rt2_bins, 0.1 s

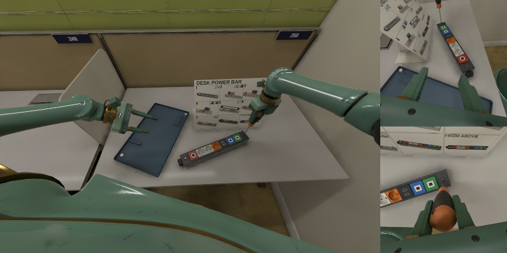R 572 -175 954, 1 -1 -100, 55 -83 1, 33. L 373 278 999, 34 -75 -57, -94 -19 -30, 55. Base. Head 16 54. Camera 116 20 1425, 56 16 -81, 27 -96 0

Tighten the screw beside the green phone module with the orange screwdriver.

0 127 129 128 127 127 84 202 128 128 128 128 128 128 128 128 128 128 128 128
